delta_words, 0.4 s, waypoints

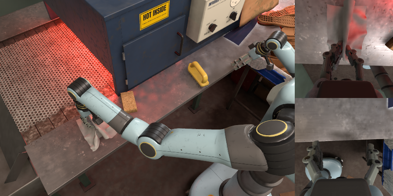R 485 870 873, -28 89 37, 79 -1 61, 104. L -238 873 507, 0 100 -1, 79 0 61, 2. Camera 934, 0 81 59, 100 0 0

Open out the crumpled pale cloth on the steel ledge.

R right 0 L left 3 down 22 away 4 close 2
